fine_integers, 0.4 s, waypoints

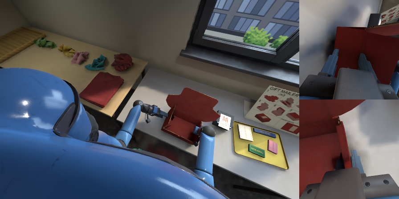R 473 -190 784, 28 3 -96, 1 -100 -3, 16. L 465 86 854, 26 -80 -53, 0 -55 83, 52. Base. Camera 90 29 1661, 48 23 -85, 43 -90 0
47310,-18953,78412,-30815,-123,-4482,1619,46511,8553,85413,21397,1579,2858,5230,0,0,0

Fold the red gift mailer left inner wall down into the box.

47191,-18729,77250,-31220,-203,-4443,0,46703,8638,85289,21377,1634,2828,5386,3,10,2
